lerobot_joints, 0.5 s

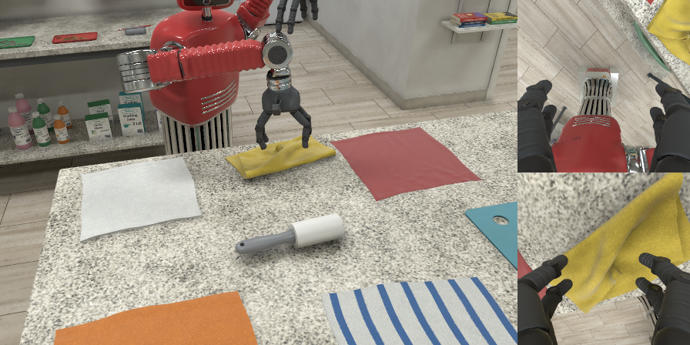R joints -42 128 69 89 -72 92 10, 589 -337 937, 9 2 -100, -91 -41 -9, 90, tips 18 -53 147, 18 53 147, -18 52 147, -18 -53 147. L joints 159 -3 -110 57 -33 105 -32, 469 -57 1152, 0 0 -100, 0 -100 0, 126, tips 18 74 147, 18 -74 147, -18 -74 147, -18 74 147. Torso joints 233. Camera 1117 -1266 1549, -46 70 -55, 84 54 -2
{"right_j1.pos": -42.4, "right_j2.pos": 128.2, "right_j3.pos": 69.0, "right_j4.pos": 89.4, "right_j5.pos": -71.7, "right_j6.pos": 91.9, "right_j7.pos": 10.4, "right_grip.pos": 71, "right_thumb_x.pos": 18.4, "right_thumb_y.pos": -53.1, "right_thumb_z.pos": 146.6, "right_index_x.pos": 18.4, "right_index_y.pos": 52.7, "right_index_z.pos": 146.7, "right_middle_x.pos": -18.4, "right_middle_y.pos": 52.3, "right_middle_z.pos": 146.9, "right_ring_x.pos": -18.4, "right_ring_y.pos": -52.5, "right_ring_z.pos": 146.6, "left_j1.pos": 158.8, "left_j2.pos": -3.0, "left_j3.pos": -109.6, "left_j4.pos": 56.8, "left_j5.pos": -32.5, "left_j6.pos": 104.9, "left_j7.pos": -32.3, "left_grip.pos": 100, "left_thumb_x.pos": 18.4, "left_thumb_y.pos": 74.0, "left_thumb_z.pos": 146.6, "left_index_x.pos": 18.4, "left_index_y.pos": -74.0, "left_index_z.pos": 146.6, "left_middle_x.pos": -18.4, "left_middle_y.pos": -74.1, "left_middle_z.pos": 146.5, "left_ring_x.pos": -18.4, "left_ring_y.pos": 74.1, "left_ring_z.pos": 146.5, "t1.pos": 233.1}

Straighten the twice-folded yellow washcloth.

{"right_j1.pos": -42.7, "right_j2.pos": 129.3, "right_j3.pos": 68.5, "right_j4.pos": 87.6, "right_j5.pos": -69.6, "right_j6.pos": 96.1, "right_j7.pos": -5.1, "right_grip.pos": 72, "right_thumb_x.pos": 18.4, "right_thumb_y.pos": -53.3, "right_thumb_z.pos": 146.6, "right_index_x.pos": 18.4, "right_index_y.pos": 52.9, "right_index_z.pos": 146.7, "right_middle_x.pos": -18.4, "right_middle_y.pos": 52.7, "right_middle_z.pos": 146.8, "right_ring_x.pos": -18.4, "right_ring_y.pos": -52.9, "right_ring_z.pos": 146.5, "left_j1.pos": 158.7, "left_j2.pos": -3.0, "left_j3.pos": -109.6, "left_j4.pos": 56.8, "left_j5.pos": -32.5, "left_j6.pos": 104.9, "left_j7.pos": -32.4, "left_grip.pos": 100, "left_thumb_x.pos": 18.4, "left_thumb_y.pos": 74.0, "left_thumb_z.pos": 146.6, "left_index_x.pos": 18.4, "left_index_y.pos": -74.0, "left_index_z.pos": 146.6, "left_middle_x.pos": -18.4, "left_middle_y.pos": -74.0, "left_middle_z.pos": 146.5, "left_ring_x.pos": -18.4, "left_ring_y.pos": 74.1, "left_ring_z.pos": 146.5, "t1.pos": 233.2}
